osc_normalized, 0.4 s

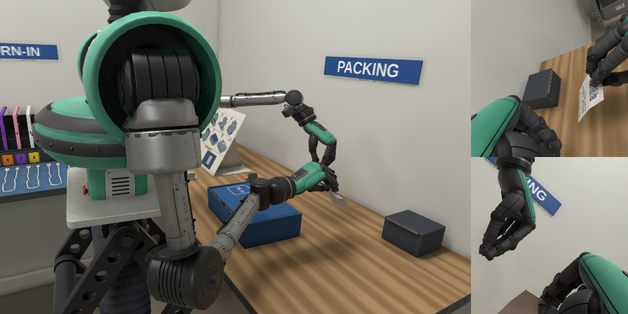R 514 -42 182, 85 0 -53, 53 -1 85, 0, tips 15 41 123, 20 51 125, 4 53 125, -12 47 121, -28 49 109. L 570 66 198, 0 0 -100, -57 82 0, 0, tips 15 -43 124, 21 -51 126, 4 -51 125, -12 -51 122, -28 -53 110. Base. Camera -91 -705 524, 42 86 -30, 90 -43 4

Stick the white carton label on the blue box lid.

[0.000, 0.000, 0.000, 0.000, 0.000, 0.000, 1.00, 0.000, 0.000, 0.000, 0.000, 0.000, 0.000, 0.000, 0.000, 0.000, 0.000, 0.000, 0.000, 0.000, 0.000, 0.000, 0.002, -0.001, 0.004, 0.000, 0.000, 0.000, 1.00, 0.006, -0.059, -0.035, 0.001, 0.029, -0.013, 0.000, 0.015, -0.003, 0.000, 0.000, 0.000, 0.000, 0.000, 0.000, -0.142, 0.181, 0.000]
